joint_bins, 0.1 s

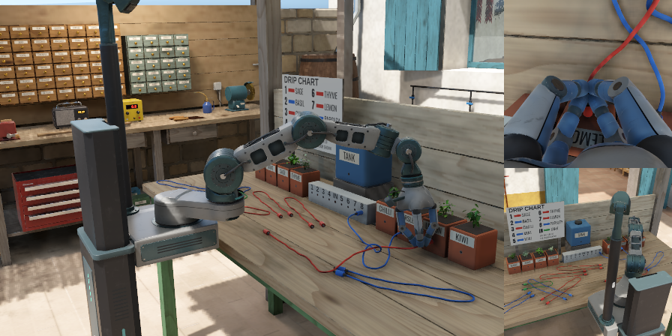R joints 51 -23 58 53 16 62 -90, 624 -439 894, 5 -18 -98, 68 73 -10, 3, tips 0 -10 158, 11 0 159, 0 12 160, -12 0 160. Torso joints 593. Base. Camera -434 -1427 1466, 45 86 -24, 88 -48 -3

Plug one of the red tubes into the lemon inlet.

131 126 127 131 120 124 134 0 128 129 128 127 128 127 128 126 127 129 128 127 128 128 128 128
